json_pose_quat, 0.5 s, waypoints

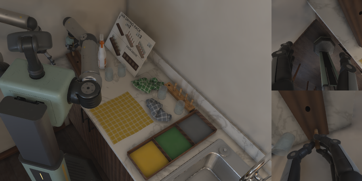R 693 127 1016, 24 18 -95, -50 86 4, 10, tips 0 -13 144, 23 1 146, 0 15 147, -23 4 145. L 432 222 1094, 0 0 -100, 0 -100 0, 126, tips 0 76 145, 23 -74 147, 0 -74 147, -23 -74 147. Base. Camera -668 -554 2320, 64 9 -76, 22 -97 8
{"right": {"position": [0.693, 0.127, 1.016], "rotation": [0.140, -0.253, 0.955, 0.060], "gripper": 0.010, "thumb": [0.000, -0.013, 0.144], "index": [0.023, 0.001, 0.146], "middle": [0.000, 0.015, 0.147], "ring": [-0.023, 0.004, 0.145]}, "left": {"position": [0.432, 0.222, 1.094], "rotation": [0.001, 1.000, 0.000, -0.001], "gripper": 0.126, "thumb": [0.000, 0.076, 0.145], "index": [0.023, -0.074, 0.147], "middle": [0.000, -0.074, 0.147], "ring": [-0.023, -0.074, 0.147]}, "base": [0.000, 0.000, 0.000]}

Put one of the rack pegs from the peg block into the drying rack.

{"right": {"position": [0.693, 0.128, 1.002], "gripper": 0.000, "thumb": [0.000, -0.009, 0.143], "middle": [0.000, 0.010, 0.145]}}
